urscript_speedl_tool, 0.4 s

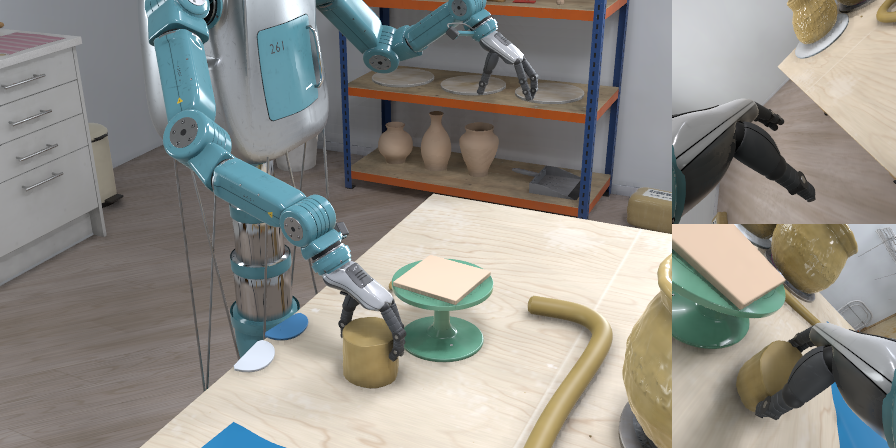R 26 763 1216, 1 100 0, 80 -1 -59, 85, tips 15 -5 124, 21 96 126, 4 95 125. L 368 584 1982, 0 100 0, -87 0 49, 96, tips 15 12 123, 21 -106 124, 4 -106 125. Camera 1664, -2 41 91, 100 4 0

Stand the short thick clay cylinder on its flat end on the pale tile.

speedl(in_tool([0.001, 0.000, -0.037, 0.00, 0.00, 0.00]), a=5) # right
rq_move(75) # right
set_thumb([0.002, 0.056, -0.004]) # right
set_index([-0.001, -0.042, -0.011]) # right
set_middle([0.000, -0.032, -0.005]) # right
speedl(in_tool([0.000, 0.000, 0.000, 0.00, 0.00, 0.00]), a=5) # left
rq_move(0) # left
set_thumb([0.000, 0.000, 0.000]) # left
set_index([0.000, 0.000, 0.000]) # left
set_middle([0.000, 0.000, 0.000]) # left
